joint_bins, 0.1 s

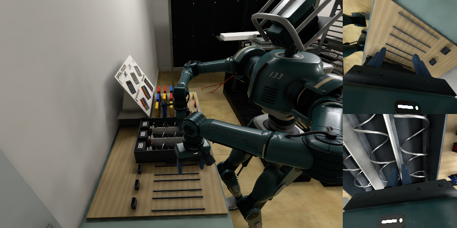R joints 76 38 -85 103 -101 89 77, 445 -142 84, 0 0 -100, -22 -98 0, 11. L joints 98 42 -102 95 -84 79 144, 497 186 148, 3 -6 -100, 100 4 3, 72. Torso joints 426. Base. Camera 640 605 678, -16 -82 -55, -97 22 -5

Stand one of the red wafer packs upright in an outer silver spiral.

129 128 129 128 129 129 128 39 128 128 128 128 128 128 128 166 128 128 128 128
